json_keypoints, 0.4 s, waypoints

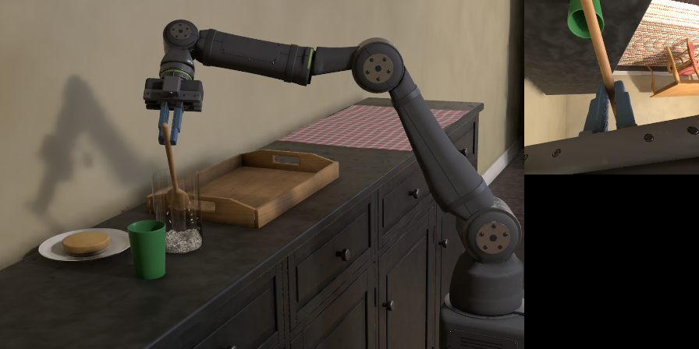R 546 391 265, -22 63 -75, -91 -41 -8, 11. Camera -360 1666 604, 47 -85 -26, -88 -47 -4
{"arm": {"points": [571.8, 316.2, 355.0, 559.7, 397.7, 266.3, 531.4, 384.9, 263.9]}}

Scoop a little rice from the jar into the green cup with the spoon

{"arm": {"points": [528.1, 392.0, 367.4, 528.7, 441.6, 257.6, 509.3, 432.0, 255.4]}}
